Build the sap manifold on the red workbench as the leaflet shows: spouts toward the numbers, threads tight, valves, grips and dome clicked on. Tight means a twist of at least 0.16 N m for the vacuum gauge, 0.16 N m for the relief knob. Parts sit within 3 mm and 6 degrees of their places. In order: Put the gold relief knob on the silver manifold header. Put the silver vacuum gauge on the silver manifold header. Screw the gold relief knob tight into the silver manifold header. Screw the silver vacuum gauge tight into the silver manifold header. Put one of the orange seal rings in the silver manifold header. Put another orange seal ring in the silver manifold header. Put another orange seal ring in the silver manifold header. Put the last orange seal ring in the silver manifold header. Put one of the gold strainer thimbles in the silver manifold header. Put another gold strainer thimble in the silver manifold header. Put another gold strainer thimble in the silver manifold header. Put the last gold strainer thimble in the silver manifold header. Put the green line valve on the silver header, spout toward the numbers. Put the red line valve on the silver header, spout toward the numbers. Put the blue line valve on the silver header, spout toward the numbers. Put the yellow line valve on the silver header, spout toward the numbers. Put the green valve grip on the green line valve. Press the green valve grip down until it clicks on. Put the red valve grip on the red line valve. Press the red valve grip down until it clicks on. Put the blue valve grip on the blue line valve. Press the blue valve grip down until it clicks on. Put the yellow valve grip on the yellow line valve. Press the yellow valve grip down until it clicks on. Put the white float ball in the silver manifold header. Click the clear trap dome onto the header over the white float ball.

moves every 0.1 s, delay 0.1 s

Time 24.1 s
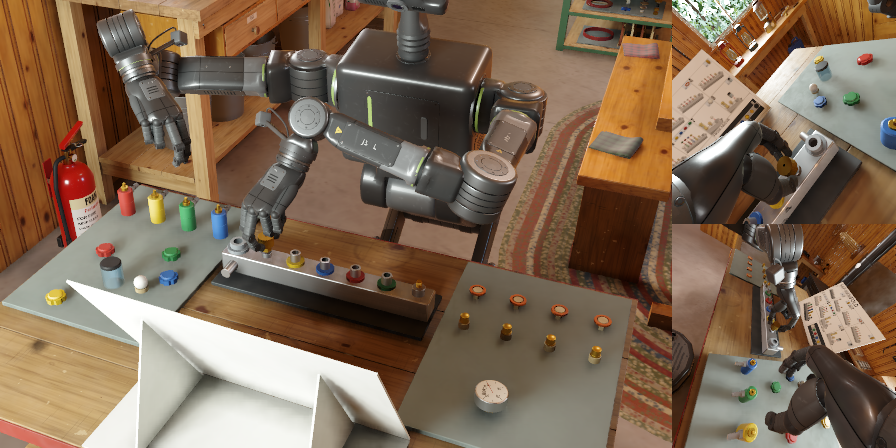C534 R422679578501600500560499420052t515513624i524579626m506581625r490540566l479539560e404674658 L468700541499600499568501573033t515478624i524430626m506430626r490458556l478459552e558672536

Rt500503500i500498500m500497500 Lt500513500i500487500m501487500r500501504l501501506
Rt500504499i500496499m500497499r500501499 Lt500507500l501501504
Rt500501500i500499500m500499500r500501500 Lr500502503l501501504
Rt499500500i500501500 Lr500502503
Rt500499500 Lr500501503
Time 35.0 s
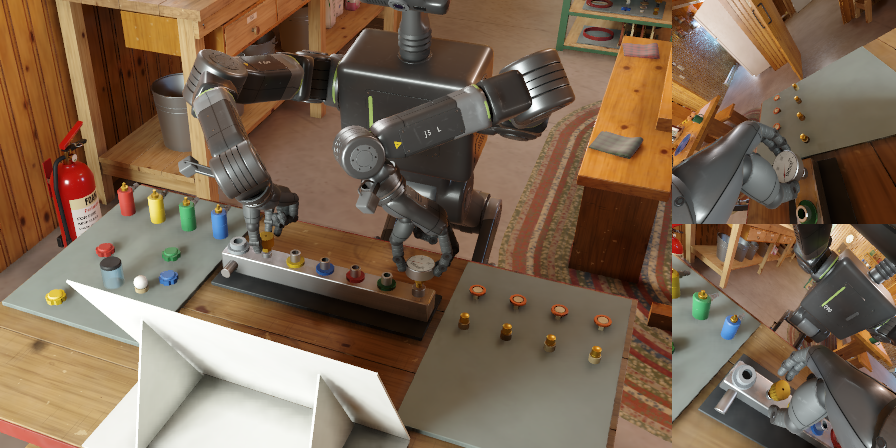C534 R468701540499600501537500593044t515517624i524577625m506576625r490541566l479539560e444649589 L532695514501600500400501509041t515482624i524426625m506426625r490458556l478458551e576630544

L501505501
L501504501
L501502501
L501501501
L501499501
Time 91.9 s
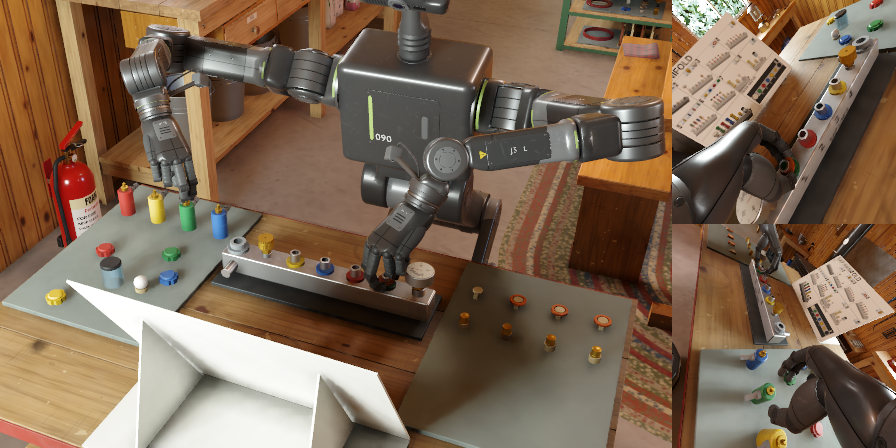C534 R424699578501600500546499411043t515518624i524575625m506575625r490540566l478539559e406666674 L519706519500600499578501563021t515472624i524436625m506435625r490457556l478458551e616647540

Lt500501500i500499500m500498500
Lt500502500i500498500m500498500
Lt500502500i500497500m500497500
Lt500507500i500492500m500493500r500501502l500501501
L501499501t500508500i500491500m500492500r500502504l500501504
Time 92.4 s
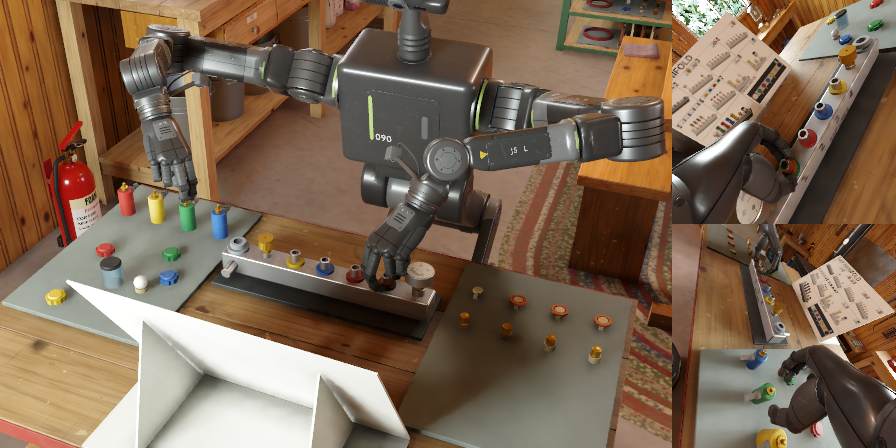C534 R424699578501600500546499411043t515518624i524575625m506575625r490540566l478539559e406666674 L519706519500600499578501563030t515476624i524432625m506431625r490457557l478459551e617647540

Lr500501503l500501503
Lr500501506l501501505
Ll501501504
Lr500501505l501501504
Lr500500502l500500502
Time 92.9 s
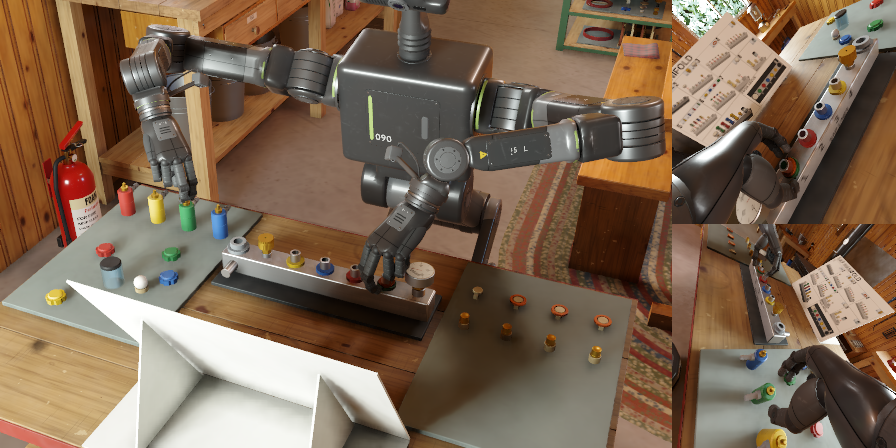C534 R424699578501600500546499411043t515518624i524575625m506575625r490540566l478539559e406666674 L519706519500600499578501563042t515482624i524425625m506425625r490460564l479461558e616647540

Lr500500502
Lr500500501l500500501
hold
L502496500
L502487500
L506476500500501500500
L516465501500502500500
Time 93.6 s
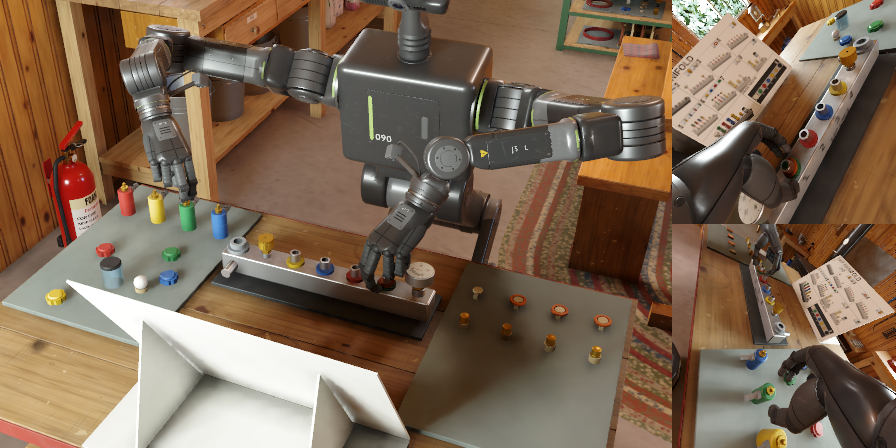C534 R424699578501600500546499411043t515518624i524575625m506575625r490540566l478539559e406666674 L519704519499600499578501563042t515482624i524425625m506425625r490460566l479461560e617647540

L527463501500504500500
L533472501500509500500
L534484500500514500500
L534494499501518500500e528514512
L534498499501520500500
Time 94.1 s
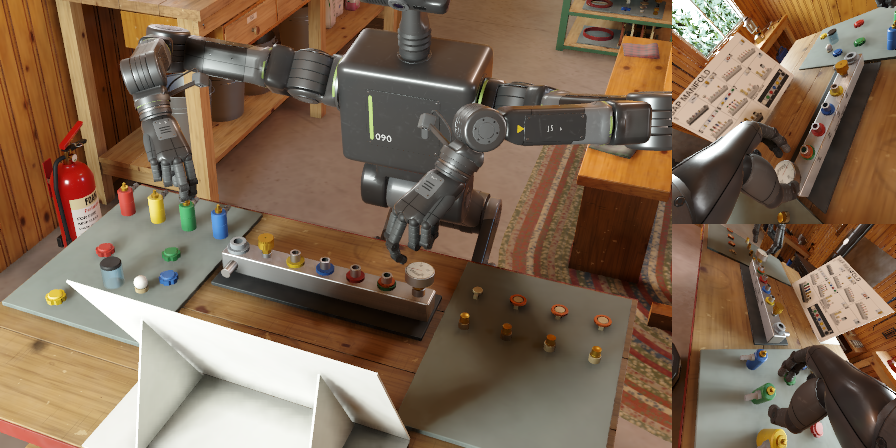C534 R425699578501600499546499411043t515518624i524575625m506575625r490540566l478539559e406666674 L531690519499600499585501553042t515482624i524425625m506425625r490460566l479461560e629647546

L538502500500521500500
L543506500500521500500
L547508500500520500500
L548510500500520500500
L542511500500521499500
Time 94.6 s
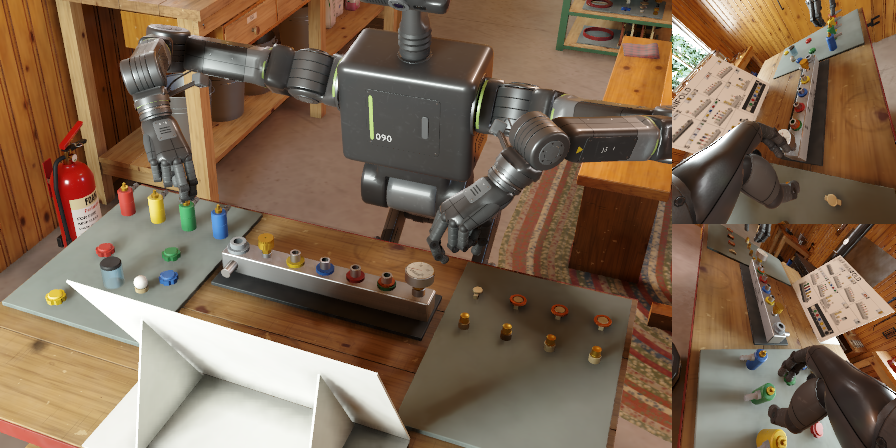C534 R425699578501600500546499411043t515518624i524575625m506575625r490540566l478539559e406666674 L551692518499600500598501521042t515482624i524425625m506425625r490460566l479461560e644658553

L536512501500521499500
L532515500500519499500
L530519500500515500500
L528525500500509500500
L524528501500504500500
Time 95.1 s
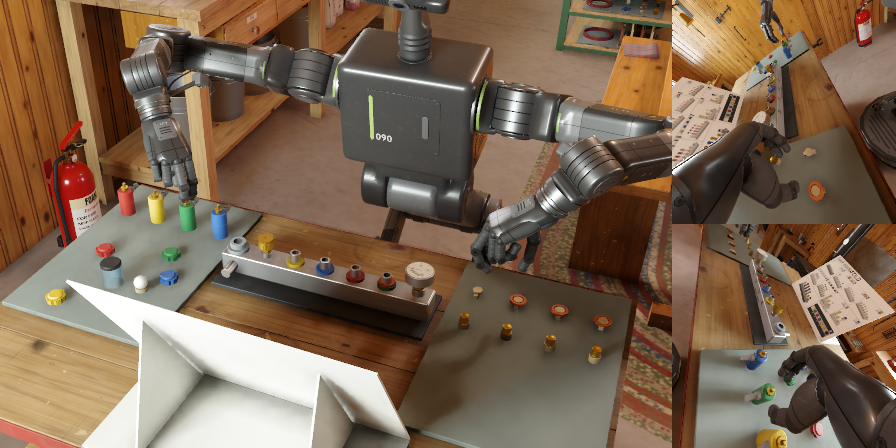C534 R425699578501600500546499411043t515518624i524575625m506575625r490540566l478539559e406666674 L570701518499600500599501487042t515482624i524425625m506425625r490460566l479461560e652667561

L514526501500502500500
L506519501
L501512500
L500507500
L500504500
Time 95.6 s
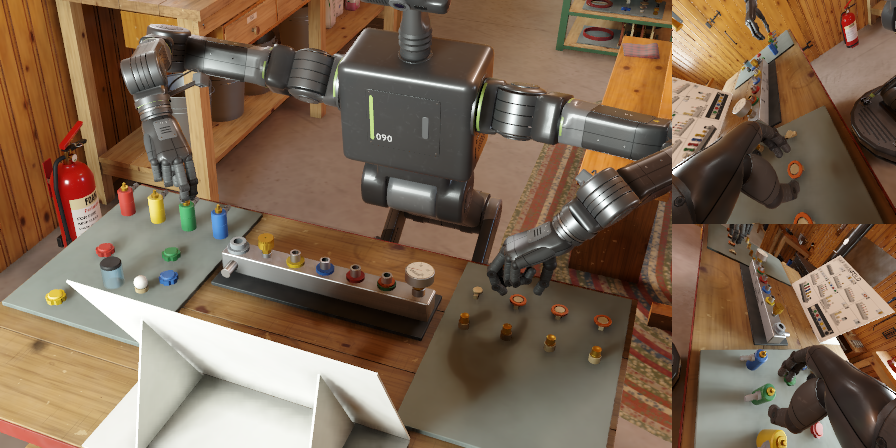C534 R425699578501600500546499411043t515518624i524575625m506575625r490540566l478539559e406666674 L575711518499600500599501484042t515482624i524425625m506425625r490460566l479461560e655670563

L501502501
hold
hold
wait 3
L499499500
hold
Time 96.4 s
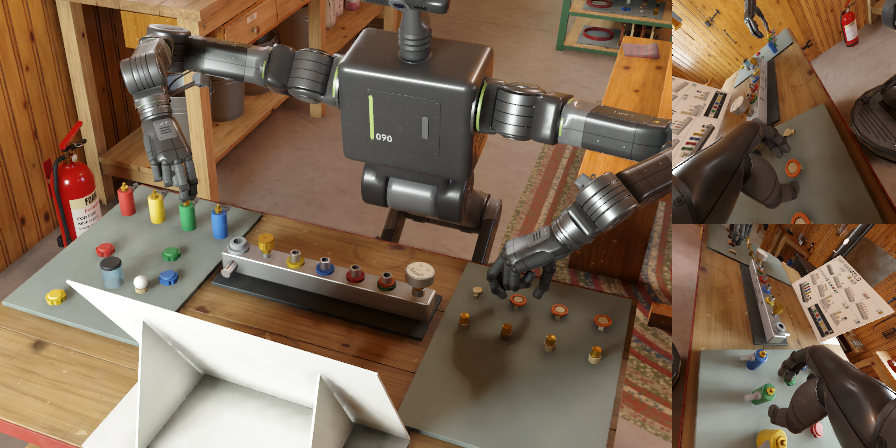C534 R425699578501600500546499411043t515518624i524575625m506575625r490540566l478539559e406666674 L575712518499600500599501484042t515482624i524425625m506425625r490460566l479461560e655670563

hold
L500499501
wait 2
L500504501e501498500
L501509501e500498500
L501511500
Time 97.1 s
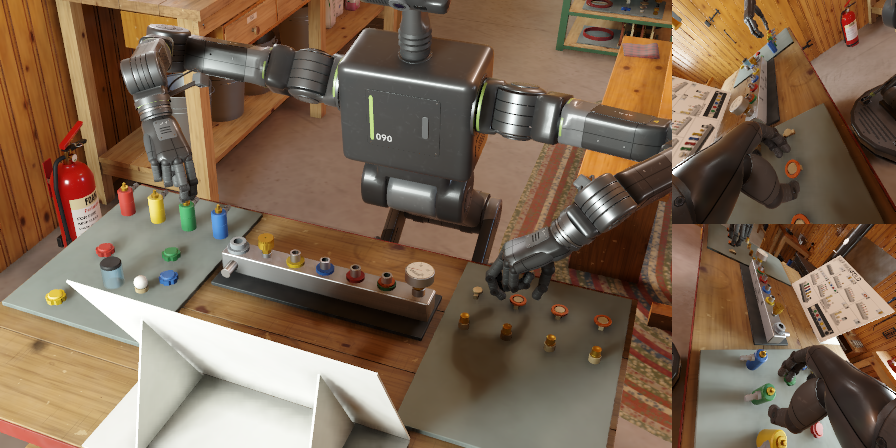C534 R425699578501600500546499411043t515518624i524575625m506575625r490540566l478539559e406666674 L575713518499600500599501484042t515482624i524425625m506425625r490460566l479461560e655670563

L501508500
L500504500
hold
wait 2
Lt500495500i500506500m500506500
Lt500489500i500511500m500512500
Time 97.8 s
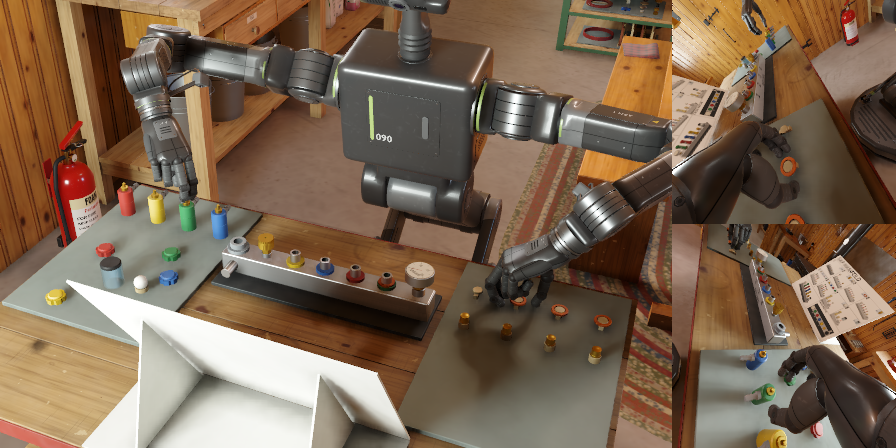C534 R425699578501600500546499411043t515518624i524575625m506575625r490540566l478539559e406666674 L575716518499600500599501484042t515482624i524425625m506425625r490460566l479461560e655670563

Lt500488500i500512500m500512500
Lt500490500i500506500m500506500
Lt500501500
Lt501497499i499503499m500503499r500500499l500500499
Lt501491497i499505498m500505497r500500497l501500497
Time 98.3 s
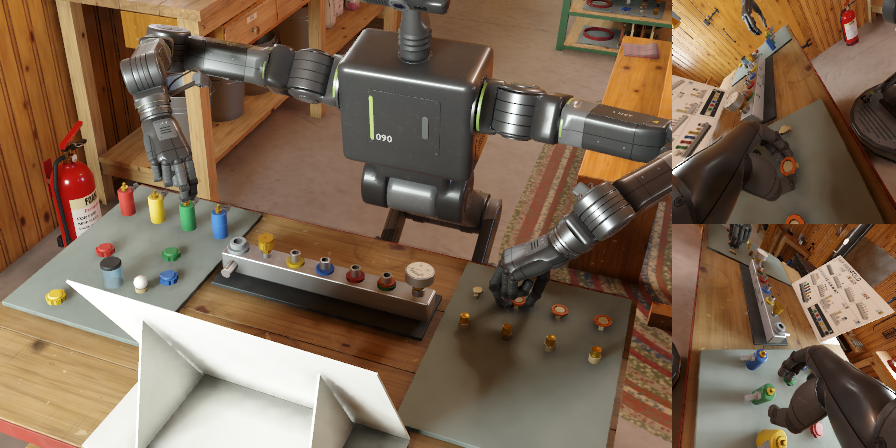C534 R425699578501600500546499411043t515518624i524575625m506575625r490540566l478539559e406666674 L575716518499600500599501484022t514473625i524436626m506435626r490460566l479461560e655670563

Lt502487496i499506498m500506497
Lt501488497r500500497l501499497
Lt501488497i499506499m500507498r500500497l501500497
L500499501l500500498
Lr500500497l500500498
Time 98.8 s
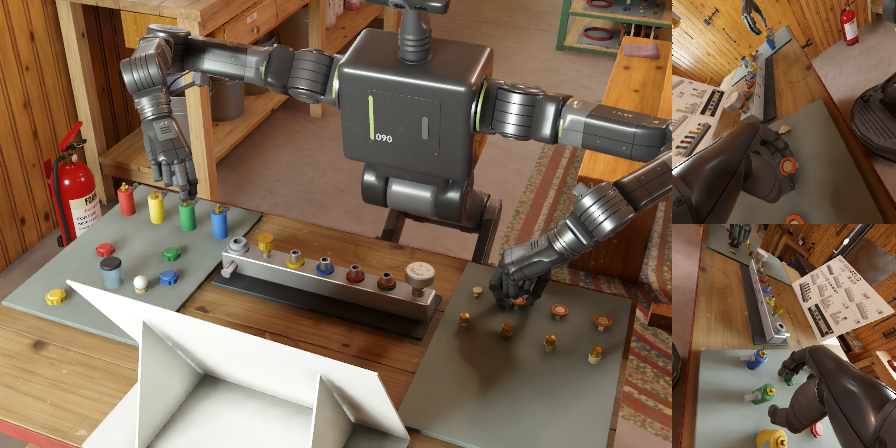C534 R425699578501600500546499411043t515518624i524575625m506575625r490540566l478539559e406666674 L575716518499600500599501484020t515472624i524437625m506437625r490460561l479461555e655670563

hold
L501499501i499506498r500499497l500499498
L500494501
L500485501
L495473501500499500500r500499498l500499498
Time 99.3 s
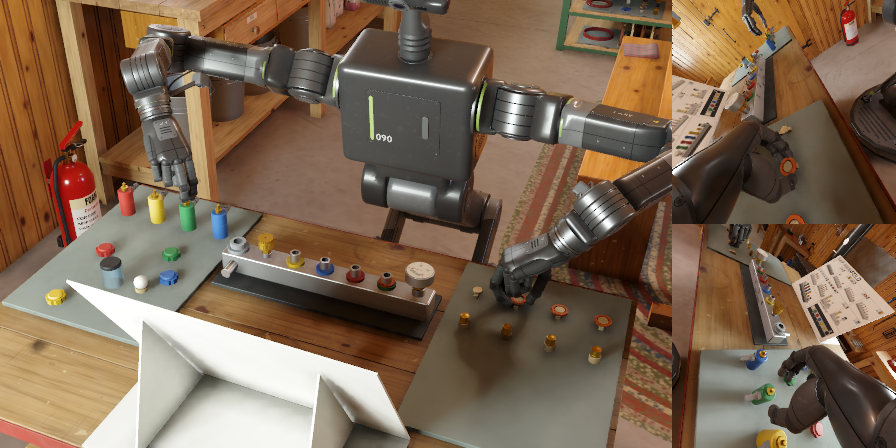C534 R425699578501600500546499411043t515518624i524575625m506575625r490540566l478539559e406666674 L575714518499600500599501484020t515472624i524437625m506437625r490459558l479460553e655669563

L487463502500498499500
L476459502500497499500
L467462503500496500500r499499499
L463471504500492500500e483482485
L465479505500486500500
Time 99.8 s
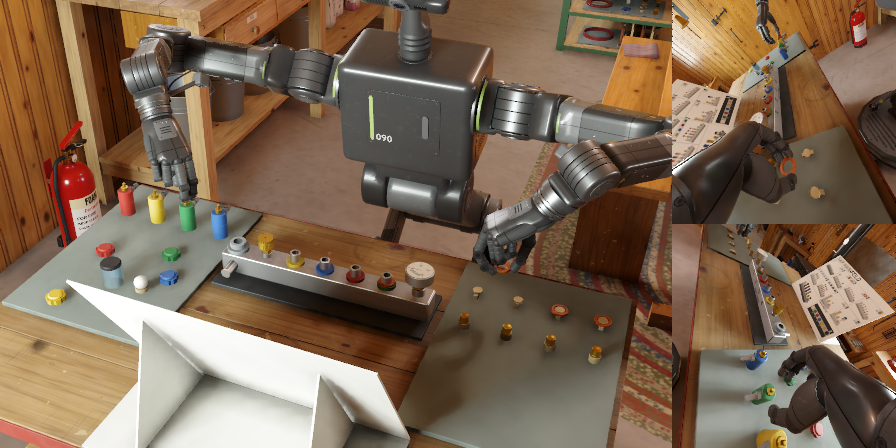C534 R425699578501600500546499411043t515518624i524575625m506575625r490540566l478539559e406666674 L565698519500600500599500489020t515472624i524437625m506437625r490458556l478459551e650665559

L466485505500482500500
L464488504500481501500
L458489504499481501500
L451490504499481500500e471474483
L447491505500481500500
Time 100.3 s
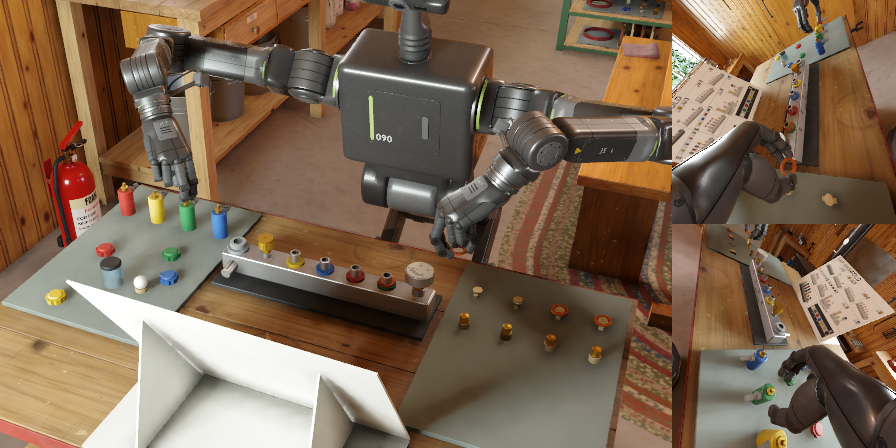C534 R425699578501600500546499411043t515518624i524575625m506575625r490540566l478539559e406666674 L543691521500600500597500523020t515472624i524437625m506437625r490458556l478459551e638654550

L446492506500481500500
L449495506500481501500
L455496505499481501500e459473490
L461499504499482501500
L465502504500484501500
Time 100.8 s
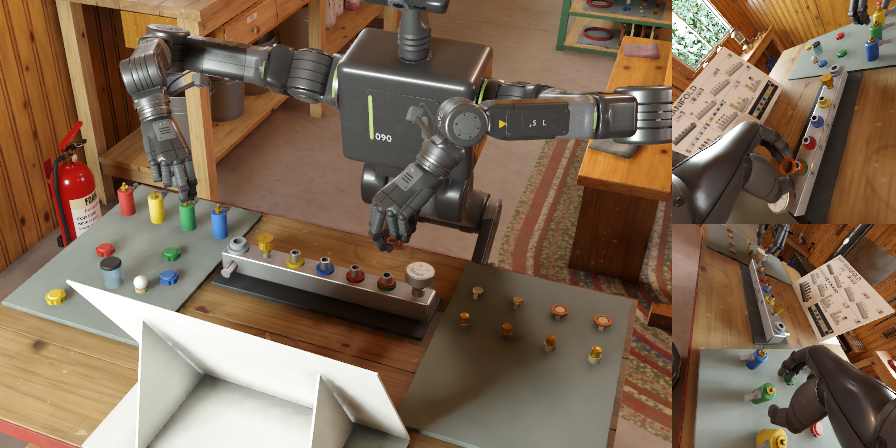C534 R424699578501600500546499411043t515518624i524575625m506575625r490540566l478539559e406666674 L518689523500600499585500552020t515472624i524437625m506437625r490458556l478459551e617640543

L469510503500488501500
L473518503500493500500
L481523503500496500500
L490521502e486501496
L498515501e494502498
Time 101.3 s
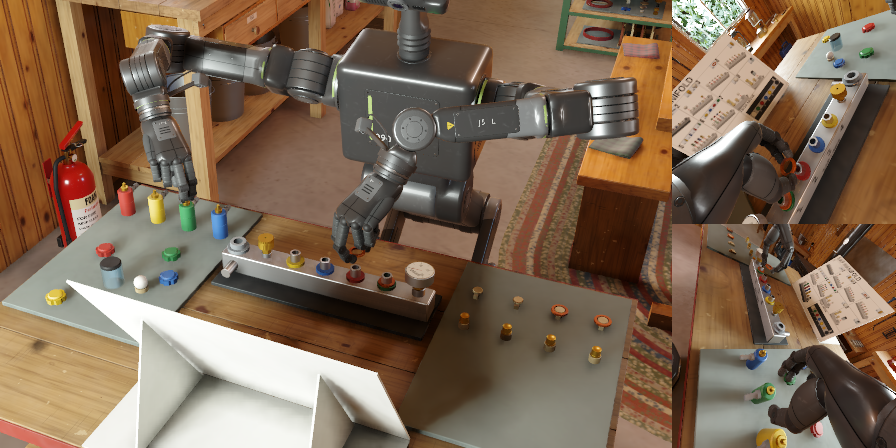C534 R424699578501600500545499411043t515518624i524575625m506575625r490540566l478539559e406666674 L506697524500600500578500562020t515472624i524437625m506437625r490458556l478459551e604639540

L501509501t500487497r500499500
L502506500
L501503500
L501502500
hold
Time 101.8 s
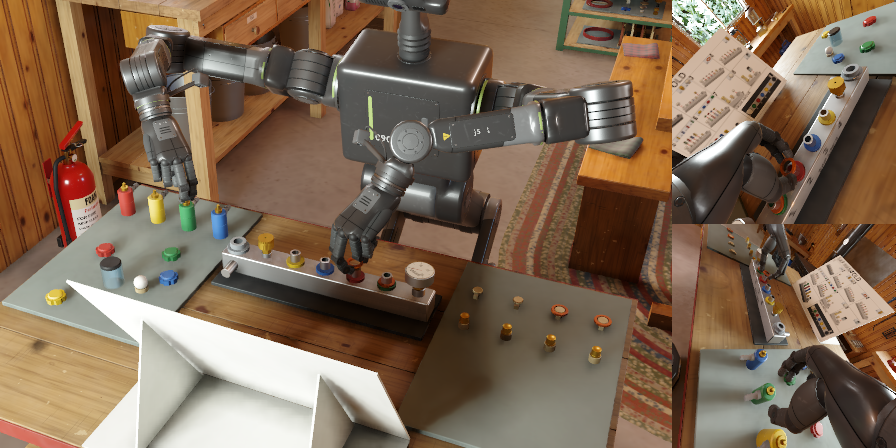C534 R424699578501600500546499411043t515518624i524575625m506575625r490540566l478539559e406666674 L506701524500600500578500563020t514472624i524437625m506437625r490457556l478459551e603640539

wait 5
L502499501
hold
hold
hold
L502500500
L502501499
hold
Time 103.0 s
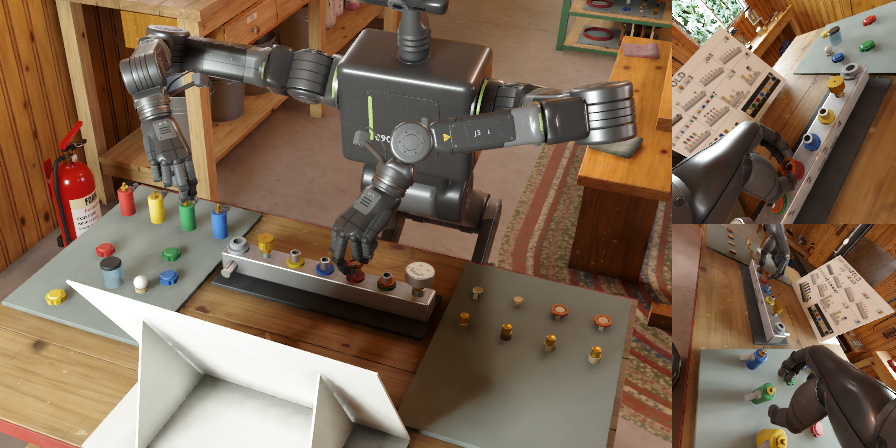C534 R424699578501600500546499411043t515518624i524575625m506575625r490540566l478539559e406666674 L506702524500600500578500562020t514472624i524437625m506437625r490457556l478459551e603640539

L501500500
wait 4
L502500501
L502502501
L502503501
L501503501
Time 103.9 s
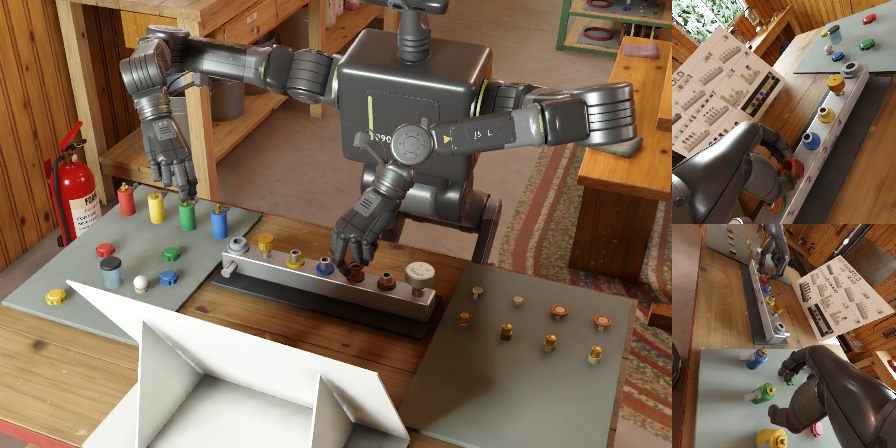C534 R424699578501600500546499411043t515518624i524575625m506575625r490540566l478539559e406666674 L506703524500600500578500562020t514472624i524437625m506437625r490457556l478459551e603641539

L501503501
L501504500
L501505500
L501505500
L501503501
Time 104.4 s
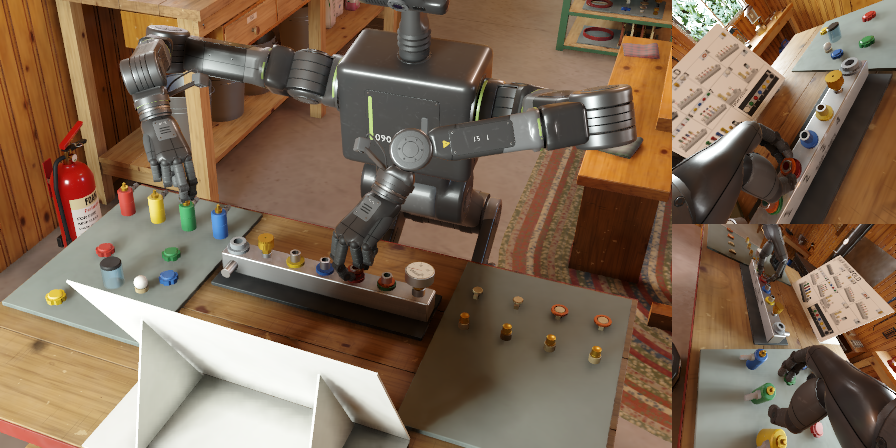C534 R424699578501600500546499411043t515518624i524575625m506575625r490540566l478539559e406666674 L506705524500600500578500562020t514472624i524437625m506437625r490457556l478459551e603642538

hold
Lt502487497
hold
hold
Lt501494499i499503500m500504499
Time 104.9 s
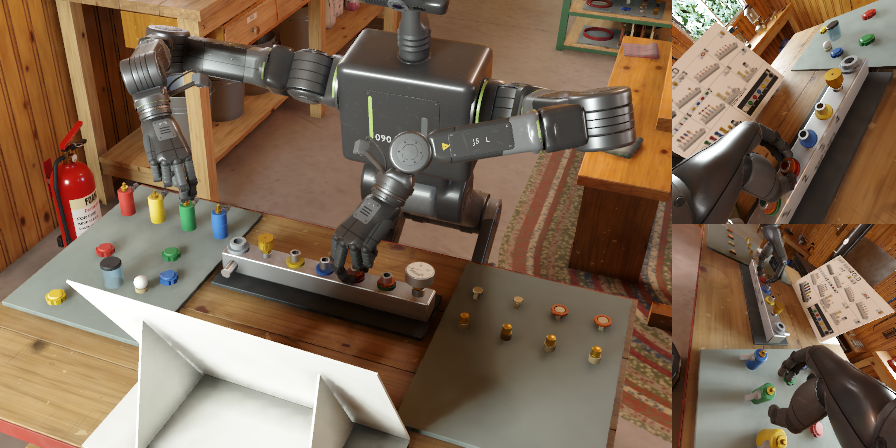C534 R424699578501600500546499411043t515518624i524575625m506575625r490540566l478539559e406666674 L506706524500600500578500562020t514472624i524437625m506436626r490457556l478459551e603642538

Lt499500500i500501500m500501500
Lt500501500i500499500m500499500
Lt500501500i500498500m500498500
Lt500502500i500498500m500497500
Lt500502500i500497500m500497500
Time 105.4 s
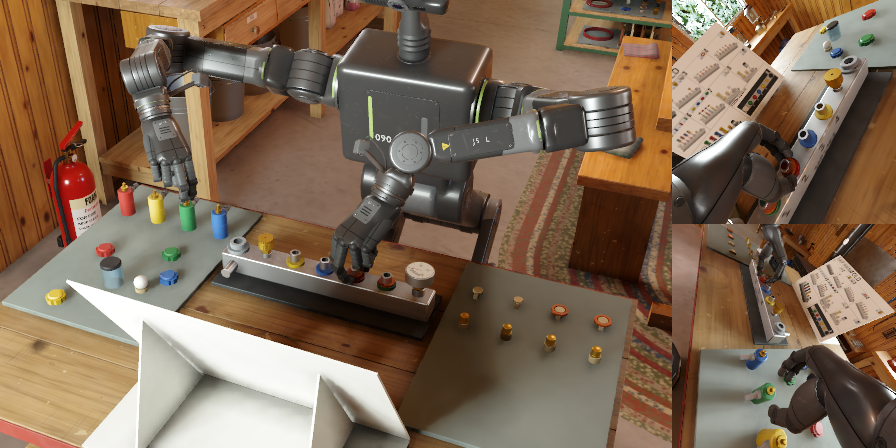C534 R424699578501600500546499411043t515518624i524575625m506575625r490540566l478539559e406666674 L506706524500600500578500562024t514474625i524436626m506435626r490457556l478459551e603642538

L502499500t500508499i500491499m500491499r500502503l500500502
Lt501508500i500490500m500491500r500503504l500501503
Lt501505500m500494500r500502506l501502506
Lm500498500l500501503
Ll500500502
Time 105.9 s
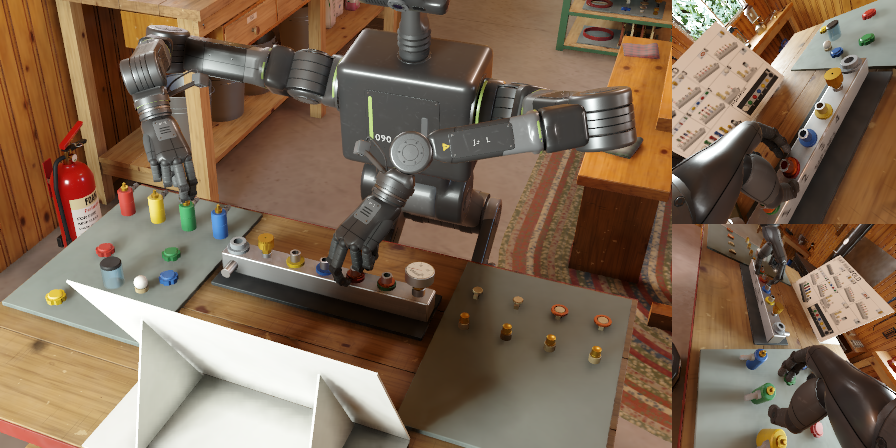C534 R424699578501600500546499411043t515518624i524575625m506575625r490540566l478539559e406666674 L506706524500600500578500562042t515482624i524425626m507425626r490460560l478460554e603642538

Lr500500502l500500502
Lr500500502
Lr500500502
Lr500500502l501500502
hold
L502494501
L503484501
L511472499500501500500
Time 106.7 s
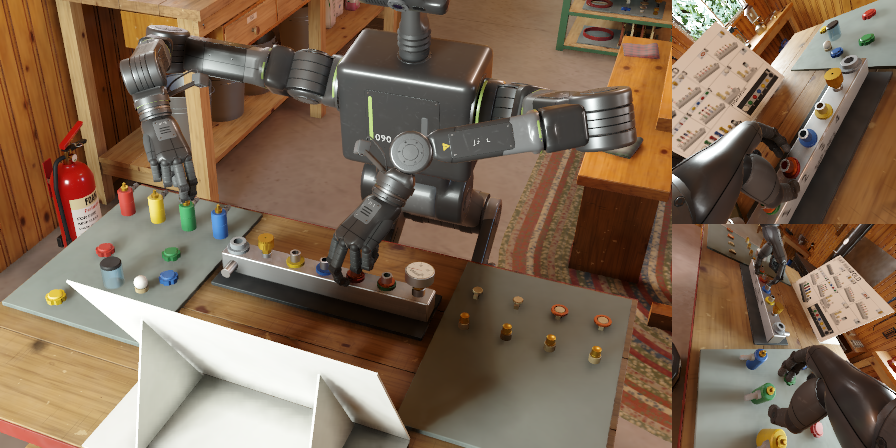C534 R424699578501600500546499411043t515518624i524575625m506575625r490540566l478539559e406666674 L507705524500600500578500562042t515482624i524424626m507425625r490460566l479460559e604641539

L523464497500503500500e525490511
L535467496500506500500
L541476495500510500500
L546487494500515500500
L549493493500518500500
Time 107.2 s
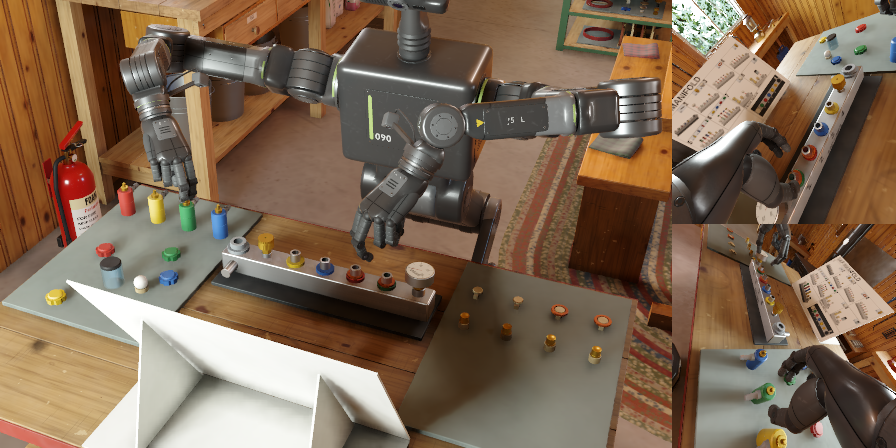C534 R425699578501600500546499411043t515518624i524575625m506575625r490540566l478539559e406666674 L520691522500600499584501554042t515482624i524424626m507425625r490460566l479460559e621642544

L554497492500519500500e548525517
L558500491500518500500
L560501491500517500500
L561503492500516500500
L561504492500516499500
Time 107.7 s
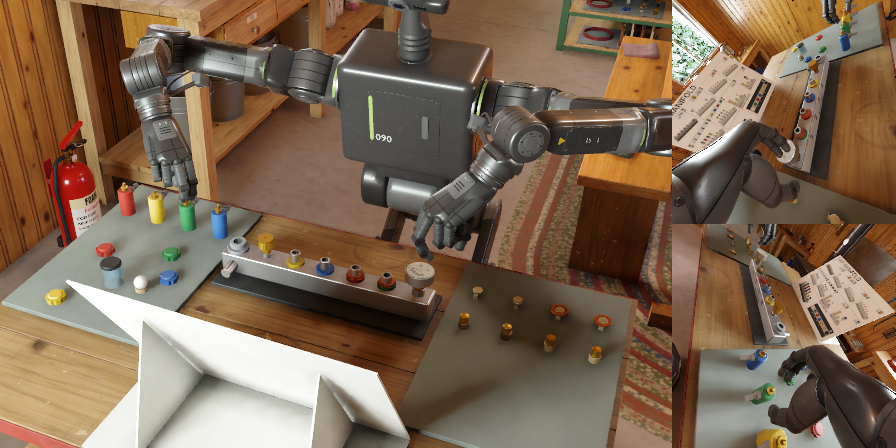C534 R425699578501600500546499411043t515518624i524575625m506575625r490540566l478539559e406666674 L548690518499600499596501526042t515482624i524424626m507425625r490460566l479460559e643656554

L560503492500517499500
L556504493501519499500
L549506494501520500500e512510513
L546511493500518499500e510507511
L545518493500514499500
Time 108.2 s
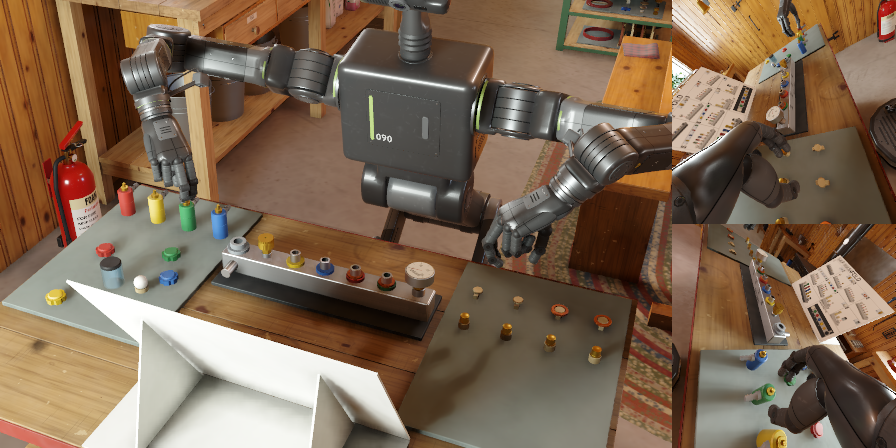C534 R425699578501600500546499411043t515518624i524575625m506575625r490540566l478539559e406666674 L573693514499600500600501499042t515482624i524424626m507425625r490460566l479460559e652664561

L541525495500508499500
L533532496500504499500
L521531498500502499500
L510526499
L503517500500501500500
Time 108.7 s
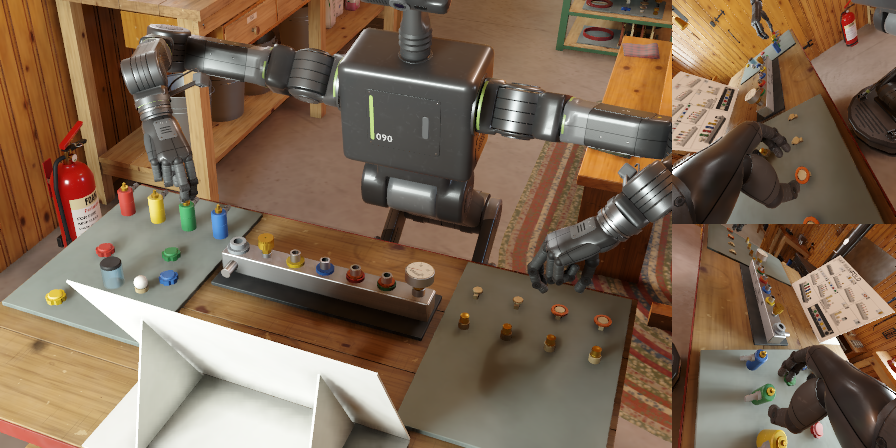C534 R425699578501600500546499411043t515518624i524575625m506575625r490540566l478539559e406666674 L591707512499600500599501485042t515482624i524424626m507425625r490460566l479460559e657670567

L500511500
L500506500
L500503500
hold
hold
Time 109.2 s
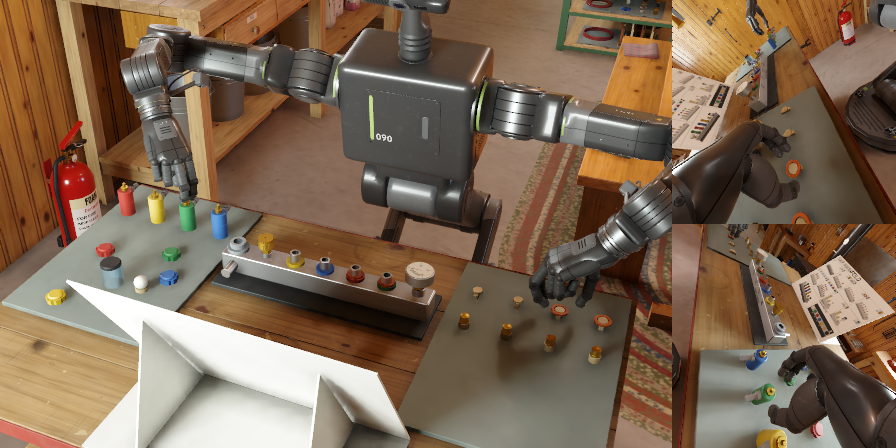C534 R425699578501600500546499411043t515518624i524575625m506575625r490540566l478539559e406666674 L592712511499600500599501484042t515482624i524424626m507425625r490460566l479460559e657671568

hold
hold
hold
L499499501
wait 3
L499505500
L498511500
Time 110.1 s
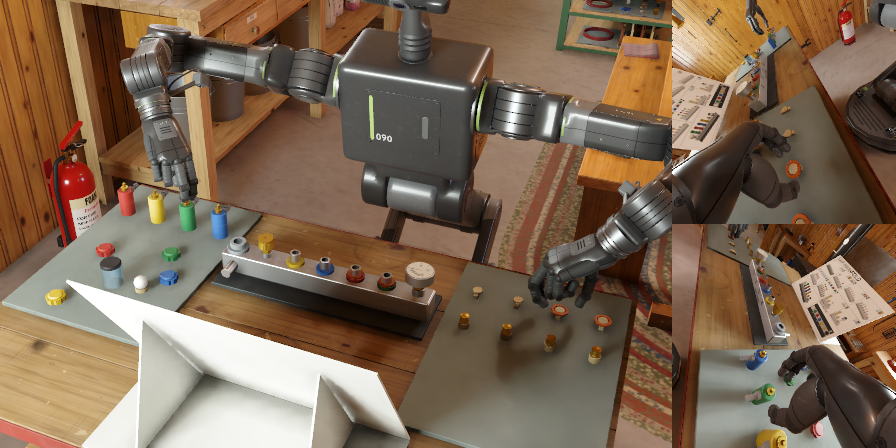C534 R425699578501600500546499411043t515518624i524575625m506575625r490540566l478539559e406666674 L591712511499600500599501484042t515482624i524424626m507425625r490460566l479460559e657671567

L499513501
L500509501
L501504501
L500501500
hold
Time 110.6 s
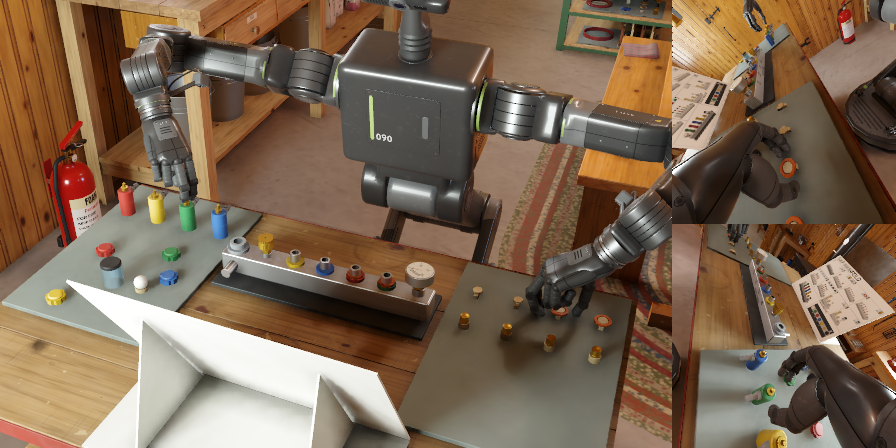C534 R425699578501600500546499411043t515518624i524575625m506575625r490540566l478539559e406666674 L591716511499600500599501484042t515482624i524424626m507425625r490460566l479460559e657671567

Li499500500
hold
Lt500494500i500507500m500506500
Lt500489500i500513500m500511500
Lt500488500i500514500m500512500
Lt500491500i500507499m500506500
Lt500500499m500501499
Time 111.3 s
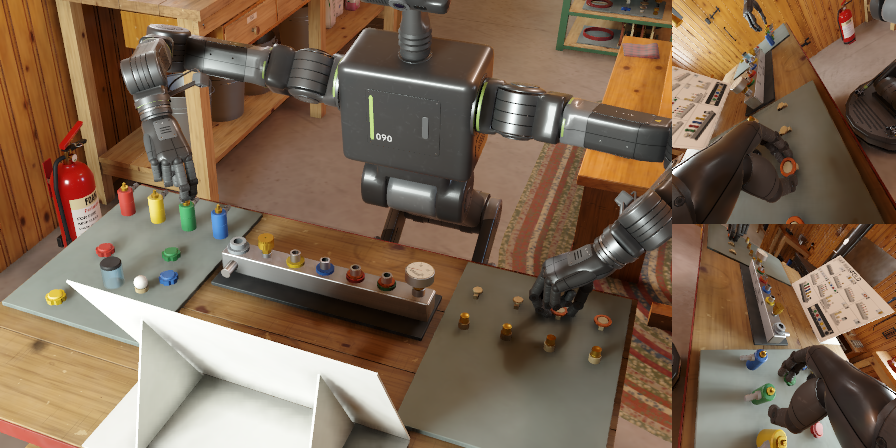C534 R425699578501600500546499411043t515518624i524575625m506575625r490540566l478539559e406666674 L591716511499600500599501484022t515473625i524436626m507436626r490460566l479460559e657671567

L500500501t501495498i499504498m500502498
Lt501491497i499506498m499505498r500500497l500500497
Lt501487497i499507499
Li499506499r500500497l501500497
Li499506498m500505498r500500497l501499498
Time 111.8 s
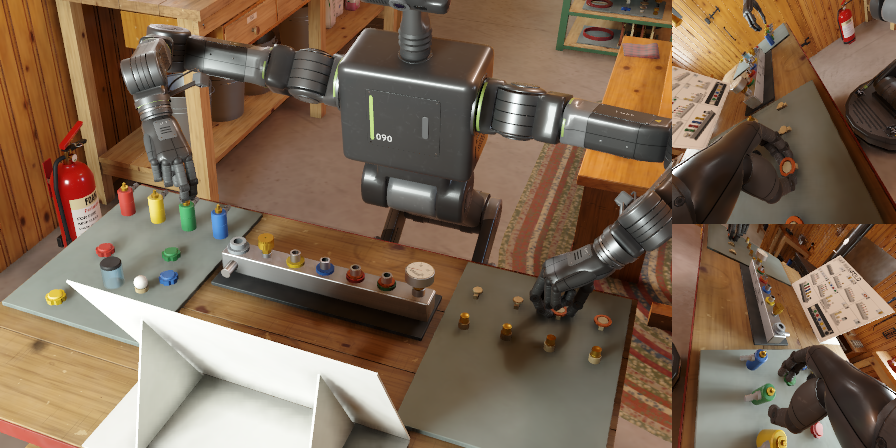C534 R425699578501600500546499411043t515518624i524575625m506575625r490540566l478539559e406666674 L591717511499600500599501484020t515472624i524438625m506437625r490460563l479460557e657671567

Lt501488497l501499498
Lr500500497l500500498
Ll500500498
Lr500499497l500500498
L500493500
L499484501r500499498l500499498
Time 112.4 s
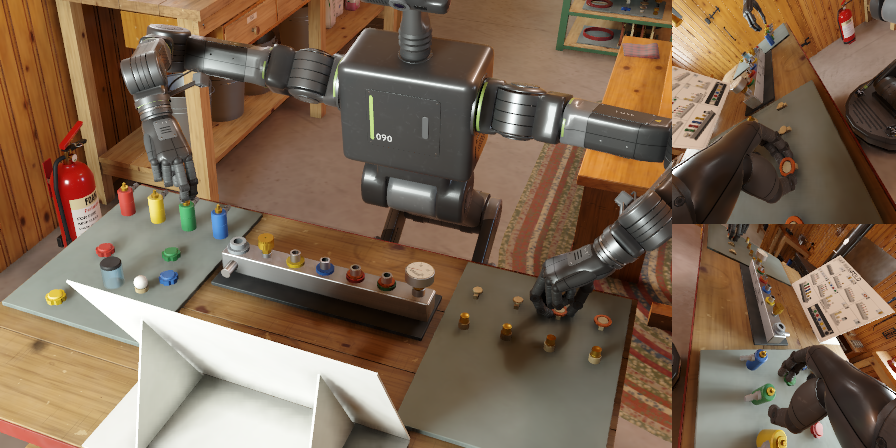C534 R425699578501600500546499411043t515518624i524575625m506575625r490540566l478539559e406666674 L591717511499600500599501484020t515472624i524438625m506437625r490460559l479460553e657671567

L493471502500499500500
L484461504500498500500
L473457506500497500500i499506499r500499499
Re501500500 L462462508500495500500e489483487
L455472509500491500500
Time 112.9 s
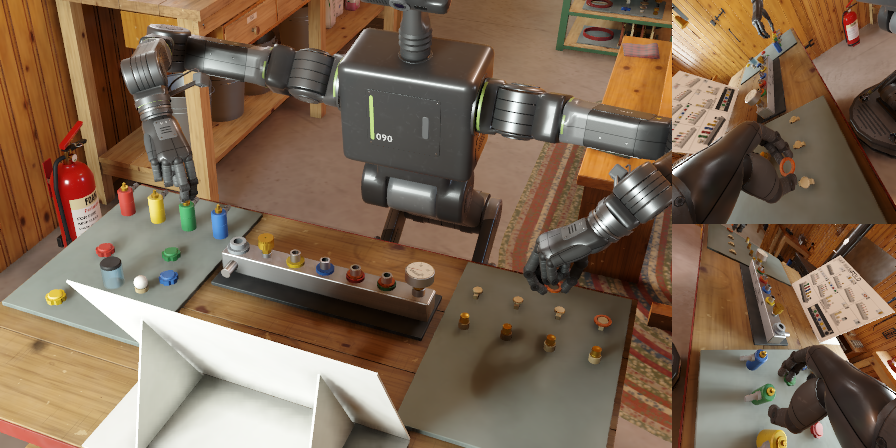C534 R425699578501600500546499411043t515518624i524575625m506575625r490540566l478539559e406666674 L585703512499600500599501487020t515472624i524438625m506437625r490459557l478459551e655668565

L452480510500485500500
L450486510500482500500
L446489511499482501500
L443491511499484501500e477480481
L442493512500486501500e471476479
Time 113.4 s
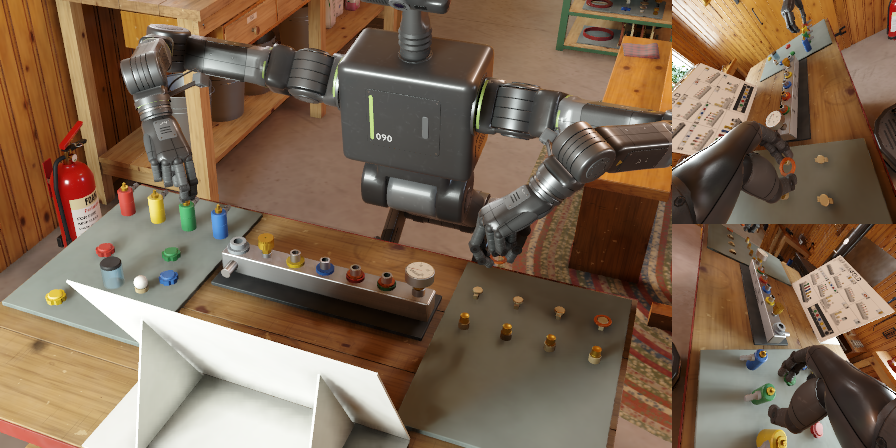C534 R425699578501600500546499411043t515518624i524575625m506575625r490540566l478539559e406666674 L558693517500600500599500513020t515472624i524438626m506437625r490458556l478459551e646659555

L441494511500486500500e465472478
L441494512500486500500e459472478
L441494512500486501500e456472480
L442494512500487501500e451471483
L443494512499486501500e448470487
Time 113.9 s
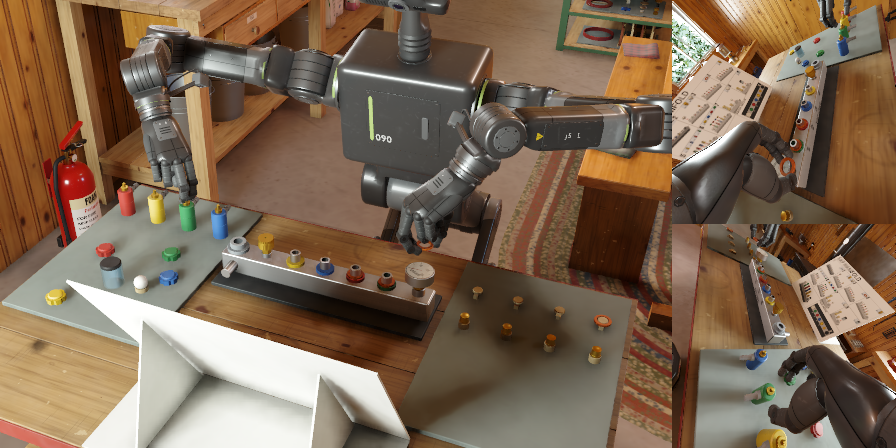C534 R425699578501600500546499411043t515518624i524575625m506575625r490540566l478539559e406666673 L531690522500600500594500534020t515472624i524438626m506437625r490458556l478459551e630647547

L444495512499485500500e444470491
L447498511499484501500
L452501510500484501500
L460510509500487501500
L466519507500492501500e459496497
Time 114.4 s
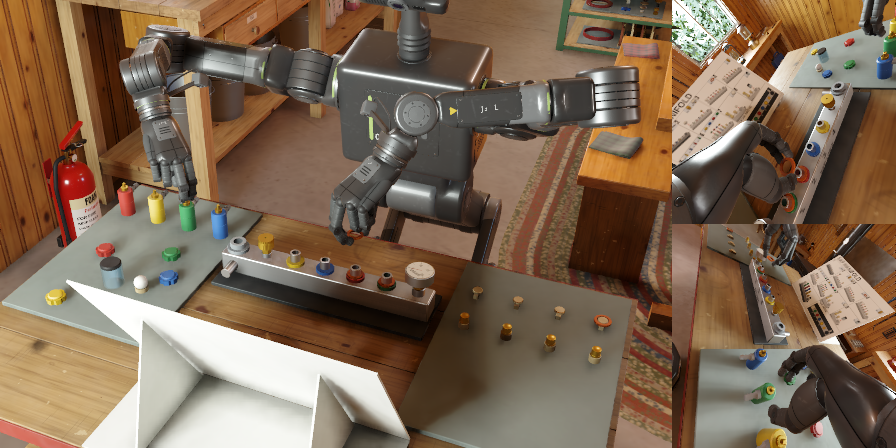C534 R424699578501600500546499411043t515518624i524575625m506575625r490540566l478539559e406666674 L502689528500600500581500558020t515472624i524438626m506437625r490458556l478459551e598633542

L477524504e469502497
L488522502500498501500
L497517501
L501510501
L502506501
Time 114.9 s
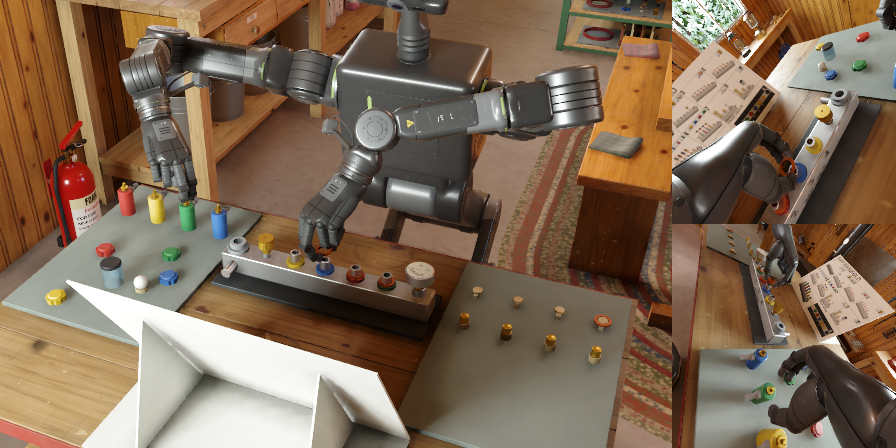C534 R424699578501600500546499411043t515518624i524575625m506575625r490540566l478539559e406666673 L493699530500600500578500563020t515472624i524438626m506437625r490458556l478459551e589635541

L502504500
L501502500
hold
hold
Lt500488497i498507498m501504499r499499499
